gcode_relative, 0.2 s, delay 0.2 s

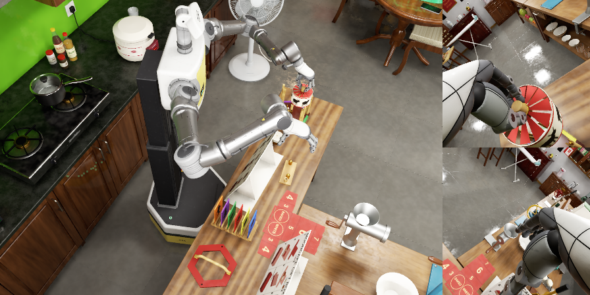R 558 -400 643, 0 0 -100, 100 0 0, 104, tips 9 -10 133, 25 112 135, 6 113 135, -11 113 131. L 633 232 327, 1 0 -100, -95 32 -1, 13, tips 16 -35 134, 25 -65 135, 6 -64 135, -11 -47 60. Base. Camera 388 -1394 1898, -7 60 -80, 99 13 1

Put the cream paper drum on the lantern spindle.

T1 G91 G1 X0.0 Y0.4 Z0.1
T2 G91 G1 X-9.1 Y28.0 Z-28.8 A0.2 B-0.2 C4.7 S0.0
